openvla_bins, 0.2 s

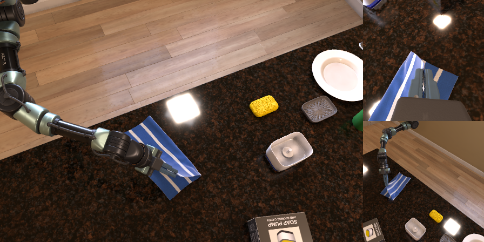R -27 165 949, 59 42 69, -42 89 -19, 2. Camera 1941, 7 -44 -89

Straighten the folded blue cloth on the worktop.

117 154 131 130 139 121 11
